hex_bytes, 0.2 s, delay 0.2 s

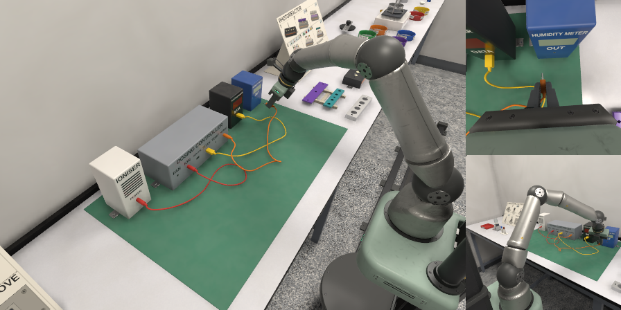R 148 662 1020, -36 91 22, 53 0 85, 11. Base. Camera 1525, 0 68 74, 100 0 0

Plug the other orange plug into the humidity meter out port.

84B82383F80D80A823FFF800800800
